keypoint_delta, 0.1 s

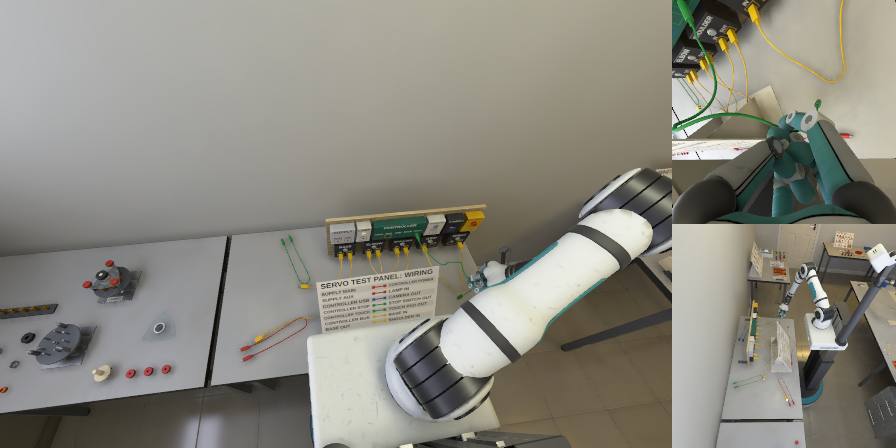R 478 876 399, -38 88 28, 22 38 -90, 18, tips 0 33 86, 6 -5 143, -5 -10 125, -7 3 142, 18 6 102. Base. Camera 1875, 0 80 60, 100 0 0

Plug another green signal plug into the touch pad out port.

R516510493497499502501503494t500495514i488507491m492492485r511491491l502501489 B500500500
